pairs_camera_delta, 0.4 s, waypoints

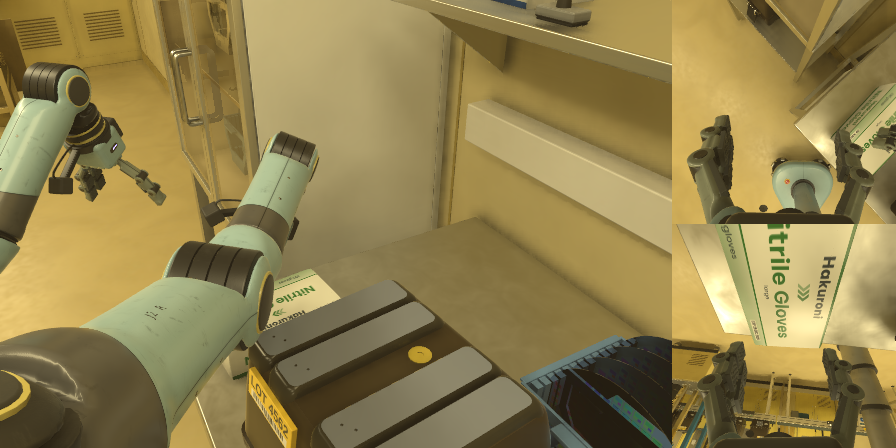R -148 103 903, -36 85 39, 52 53 -67, 85. L -349 -46 959, 14 61 78, 95 14 -29, 104. Camera 681, -3 -85 -52

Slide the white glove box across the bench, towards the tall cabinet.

R: position x=+40 y=-68 z=+5 rotation rx=+5.1 ry=+5.9 rz=-7.1 grip=+19 | L: position x=+0 y=+0 z=+1
